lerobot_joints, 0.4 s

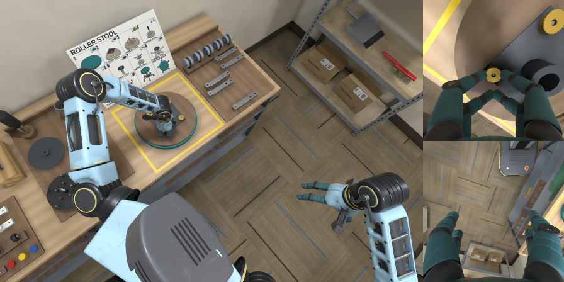R joints 116 72 -83 114 -68 115 138, 377 -303 1188, 0 0 -100, 0 100 0, 112, tips 19 -66 131, 19 66 131, -19 66 131, -19 -66 131. L joints -59 137 18 106 -76 38 67, 428 310 846, 0 0 -100, 90 43 0, 19, tips 19 18 130, 19 -18 131, -19 -5 126, -19 5 126. Torso joints 732. Base. Camera 118 -10 1861, 34 11 -93, 51 -86 9
{"right_j1.pos": 115.6, "right_j2.pos": 71.5, "right_j3.pos": -83.0, "right_j4.pos": 113.9, "right_j5.pos": -68.4, "right_j6.pos": 114.6, "right_j7.pos": 137.7, "right_grip.pos": 100, "right_thumb_x.pos": 18.6, "right_thumb_y.pos": -65.8, "right_thumb_z.pos": 131.2, "right_index_x.pos": 18.6, "right_index_y.pos": 65.7, "right_index_z.pos": 131.2, "right_middle_x.pos": -18.6, "right_middle_y.pos": 65.7, "right_middle_z.pos": 131.2, "right_ring_x.pos": -18.6, "right_ring_y.pos": -65.7, "right_ring_z.pos": 131.2, "left_j1.pos": -59.5, "left_j2.pos": 137.0, "left_j3.pos": 18.1, "left_j4.pos": 106.2, "left_j5.pos": -75.6, "left_j6.pos": 38.0, "left_j7.pos": 67.5, "left_grip.pos": 17, "left_thumb_x.pos": 19.3, "left_thumb_y.pos": 17.6, "left_thumb_z.pos": 130.5, "left_index_x.pos": 18.6, "left_index_y.pos": -17.6, "left_index_z.pos": 130.5, "left_middle_x.pos": -18.6, "left_middle_y.pos": -5.1, "left_middle_z.pos": 126.4, "left_ring_x.pos": -18.6, "left_ring_y.pos": 5.2, "left_ring_z.pos": 126.3, "t1.pos": 732.5, "forward.pos": 0.0, "left.pos": 0.0, "turn_left.pos": 0.0}

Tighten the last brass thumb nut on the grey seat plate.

{"right_j1.pos": 115.6, "right_j2.pos": 71.6, "right_j3.pos": -83.0, "right_j4.pos": 114.0, "right_j5.pos": -68.4, "right_j6.pos": 114.6, "right_j7.pos": 137.7, "right_grip.pos": 100, "right_thumb_x.pos": 18.6, "right_thumb_y.pos": -65.8, "right_thumb_z.pos": 131.2, "right_index_x.pos": 18.6, "right_index_y.pos": 65.7, "right_index_z.pos": 131.2, "right_middle_x.pos": -18.6, "right_middle_y.pos": 65.7, "right_middle_z.pos": 131.2, "right_ring_x.pos": -18.6, "right_ring_y.pos": -65.7, "right_ring_z.pos": 131.2, "left_j1.pos": -59.4, "left_j2.pos": 135.4, "left_j3.pos": 18.8, "left_j4.pos": 107.7, "left_j5.pos": -78.2, "left_j6.pos": 38.9, "left_j7.pos": 49.2, "left_grip.pos": 4, "left_thumb_x.pos": 18.9, "left_thumb_y.pos": -4.8, "left_thumb_z.pos": 120.5, "left_index_x.pos": 18.6, "left_index_y.pos": 14.3, "left_index_z.pos": 113.5, "left_middle_x.pos": -18.6, "left_middle_y.pos": 13.6, "left_middle_z.pos": 115.4, "left_ring_x.pos": -18.6, "left_ring_y.pos": -12.7, "left_ring_z.pos": 115.9, "t1.pos": 732.6, "forward.pos": 0.0, "left.pos": 0.0, "turn_left.pos": 0.0}
